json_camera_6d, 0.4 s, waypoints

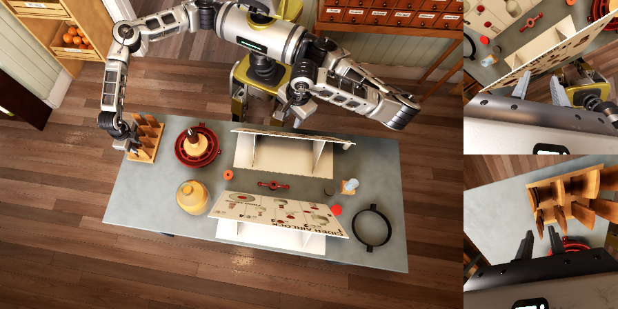R -385 -33 1063, 8 38 92, 16 -92 36, 30. L 190 -113 835, 7 38 92, -61 -71 34, 40. Base. Camera 1922, -7 -38 -92
{"right": {"position": [-0.385, -0.033, 1.063], "rotation": [-0.985, -0.117, 0.129, 0.157, -0.919, 0.361], "gripper": 0.030}, "left": {"position": [0.190, -0.113, 0.835], "rotation": [-0.789, 0.586, -0.182, -0.610, -0.715, 0.343], "gripper": 0.040}, "base": [0.000, 0.000, 0.000]}

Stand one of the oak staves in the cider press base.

{"right": {"position": [-0.383, -0.022, 1.090], "rotation": [-0.985, -0.117, 0.126, 0.155, -0.918, 0.364], "gripper": 0.030}, "left": {"position": [0.190, -0.113, 0.835], "rotation": [-0.789, 0.586, -0.182, -0.610, -0.715, 0.343], "gripper": 0.040}, "base": [0.000, 0.000, 0.000]}
